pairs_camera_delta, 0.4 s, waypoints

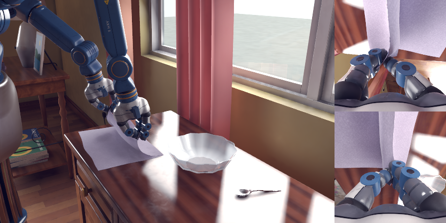R -91 65 969, 19 88 44, 85 -37 38, 0, tips 0 -4 114, 16 6 119, -17 9 119. L -223 -12 1177, 25 85 47, -83 44 -34, 0, tips 0 -1 112, 17 -13 116, -15 -33 116. Camera 483, 0 -94 -35

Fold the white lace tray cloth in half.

R: position x=-53 y=+27 z=-22 rotation rx=+0.4 ry=+2.9 rz=+0.5 thumb thumb_x=+0 thumb_y=+4 thumb_z=-3 index index_x=-1 index_y=-4 index_z=-2 middle middle_x=+2 middle_y=-5 middle_z=-4 | L: position x=-39 y=+28 z=-15 rotation rx=-1.2 ry=+2.2 rz=+3.9 thumb thumb_x=+0 thumb_y=-2 thumb_z=-2 index index_x=-2 index_y=+4 index_z=-2 middle middle_x=+0 middle_y=+0 middle_z=+0
